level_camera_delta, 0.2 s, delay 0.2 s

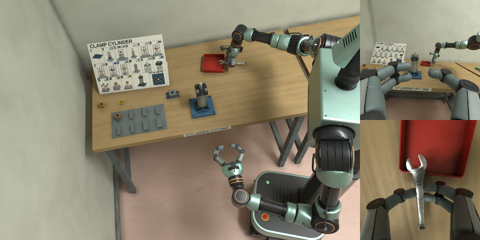R 168 1432 1315, -20 98 -1, -5 0 100, 10, tips 0 -14 129, 12 13 130, -12 12 130. L 92 1237 663, -16 -11 98, 99 0 16, 29, tips 0 24 129, 12 -23 131, -12 -23 131. Base. Camera 2317, -7 84 54, 100 9 0

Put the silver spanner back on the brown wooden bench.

R500464500500500500490t500505497i500495498m500496498 L500501500500500500499t500500500i500501500m500500500 B500500500
